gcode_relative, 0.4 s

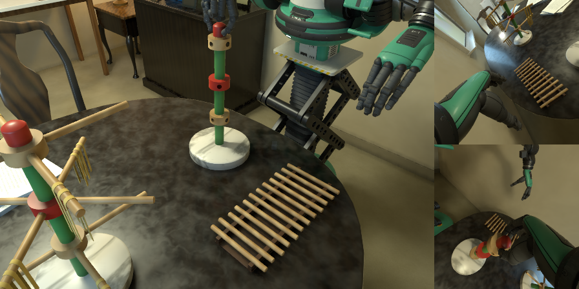R 526 74 385, 0 1 -100, -31 95 1, 28, tips 15 25 124, 24 68 125, 6 67 126, -9 40 66, -21 39 60. L 411 444 313, 0 0 -100, -100 0 0, 96, tips 15 12 123, 21 -106 124, 4 -106 125, -13 -107 122, -28 -104 102. Base. Camera 1019 674 627, -50 -61 -61, -78 63 0

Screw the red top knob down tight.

T1 G91 G1 X-0.4 Y0.0 Z0.1 A0.0 B0.0 C-7.7 S9.4
T1 M100 (thumb) 2.0 21.9 -7.2
T1 M100 (index) -1.3 -9.4 -3.3
T1 M100 (middle) -0.9 -8.8 -4.8
T1 M100 (ring) 0.0 -0.2 -2.4
T1 M100 (little) 0.3 0.0 -1.8
